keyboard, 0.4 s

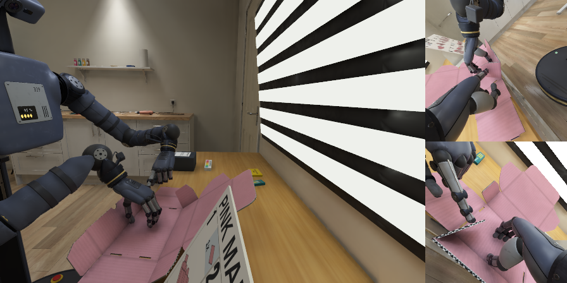R -205 359 529, 0 100 -3, 100 0 5, 40, tips 14 19 124, 20 71 124, 4 76 125, -12 77 122, -27 79 109. L -195 338 708, 0 100 0, 11 0 99, 1, tips 32 -77 95, 27 -145 95, 5 -40 64, -10 -38 59, -22 -38 57. Base. Camera 376, 0 22 98, 100 -2 0

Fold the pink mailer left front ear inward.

R> z3 L> a1 s1 index -1 -3 -5
